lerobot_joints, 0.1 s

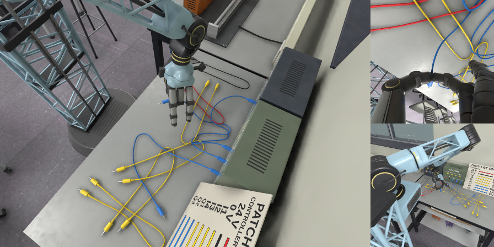R joints 41 80 48 107 -93 61 110, 623 -87 97, -9 -23 -97, 69 -72 10, 0, tips 0 -11 159, 30 94 176, 0 7 161, -30 103 173. Torso joints 859. Camera 811 -469 712, -15 44 -89, 93 37 3
{"j1.pos": 41.4, "j2.pos": 79.8, "j3.pos": 48.3, "j4.pos": 107.1, "j5.pos": -93.4, "j6.pos": 61.4, "j7.pos": 110.3, "grip.pos": 0, "thumb_x.pos": 0.0, "thumb_y.pos": -11.3, "thumb_z.pos": 159.3, "index_x.pos": 30.3, "index_y.pos": 94.2, "index_z.pos": 176.3, "middle_x.pos": 0.0, "middle_y.pos": 7.4, "middle_z.pos": 161.2, "ring_x.pos": -30.3, "ring_y.pos": 103.1, "ring_z.pos": 173.3, "t1.pos": 859.4}

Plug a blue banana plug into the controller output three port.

{"j1.pos": 39.0, "j2.pos": 78.5, "j3.pos": 48.9, "j4.pos": 106.9, "j5.pos": -94.1, "j6.pos": 62.3, "j7.pos": 98.8, "grip.pos": 0, "thumb_x.pos": 0.0, "thumb_y.pos": 3.6, "thumb_z.pos": 148.3, "index_x.pos": 30.3, "index_y.pos": 94.1, "index_z.pos": 176.3, "middle_x.pos": 0.0, "middle_y.pos": -16.5, "middle_z.pos": 144.3, "ring_x.pos": -30.3, "ring_y.pos": 109.0, "ring_z.pos": 169.3, "t1.pos": 859.7}
